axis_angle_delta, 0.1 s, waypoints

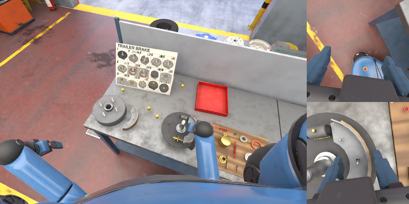R 363 -295 96, 35 -20 -91, -48 -87 0, 55. L 346 431 183, 26 10 -96, 34 -94 0, 94. Base. Camera 99 -12 863, 53 -9 -84, -17 -99 0

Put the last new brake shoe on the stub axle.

right position: 0.0 0.0 1.4
left position: 0.0 0.0 1.4; rotation: -0.60 0.80 -0.08 0.1
base: 0.0 0.0 0.0
